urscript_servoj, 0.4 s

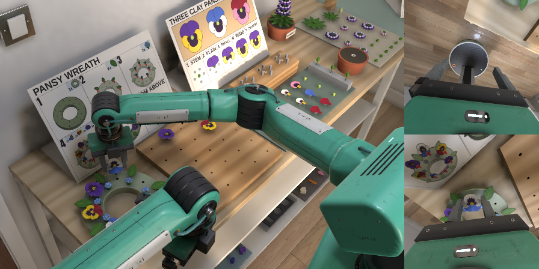R joints 77 25 -76 68 -104 92 -100, 729 -170 77, 0 1 -100, -63 -78 -1, 44. L joints 93 21 -78 128 -80 99 -72, 359 22 232, -1 0 -100, 0 -100 0, 110. Torso joints 580. Base. Camera 144 382 1019, 34 -60 -72, -85 -53 4
servoj([1.3353, 0.4327, -1.3334, 1.1803, -1.8175, 1.6043, -1.7451]) # right
rq_move(153) # right
servoj([1.6181, 0.3667, -1.3577, 2.2352, -1.3889, 1.7241, -1.2544]) # left
rq_move(0) # left
set_torso([0.580])
set_base([0.000, 0.000, 0.0000])

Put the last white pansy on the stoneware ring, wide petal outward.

servoj([1.3313, 0.4333, -1.3346, 1.1891, -1.8194, 1.6014, -1.7346]) # right
rq_move(176) # right
set_base([0.000, 0.000, 0.0003])
